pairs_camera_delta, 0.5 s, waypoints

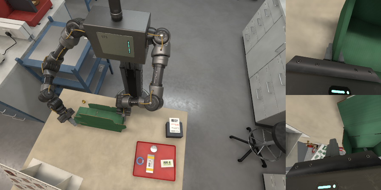R -516 224 1103, 49 78 39, 41 -60 69, 0. L -156 201 1186, -8 79 60, -99 -14 6, 9. Base. Camera 2036, 0 -45 -89

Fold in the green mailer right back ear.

R: position x=-1 y=+2 z=+0 rotation rx=+0.2 ry=+0.0 rz=+0.1 grip=+1 | L: position x=+0 y=+5 z=+11 rotation rx=+5.1 ry=+1.0 rz=-1.0 grip=-4
